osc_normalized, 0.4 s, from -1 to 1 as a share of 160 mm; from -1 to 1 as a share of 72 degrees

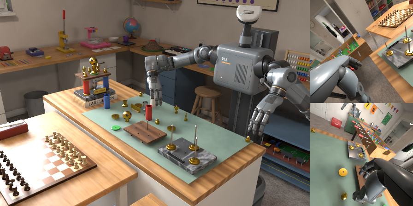R 494 -230 159, -6 6 -100, 60 80 1, 50, tips 17 13 124, 27 80 124, 6 80 124, -13 40 67. L 482 368 243, 0 0 -100, -100 0 0, 96, tips 17 13 122, 29 -106 123, 6 -107 125, -18 -107 121. Base. Camera 1521 832 799, -63 -66 -40, -73 68 2

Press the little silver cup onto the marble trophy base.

[-0.214, -0.554, -0.108, -0.007, -0.030, 0.051, -0.05, 0.000, 0.000, 0.000, 0.000, 0.000, 0.000, 0.000, 0.000, 0.000, 0.000, 0.000, 0.000, 0.000, 0.000, 0.000, 0.000, 0.000, 0.000, -1.00, 0.000, 0.000, 0.000, 0.000, 0.000, 0.000, 0.000, 0.000, 0.000, 0.000, 0.000, 0.000, 0.000, 0.000, 0.000]
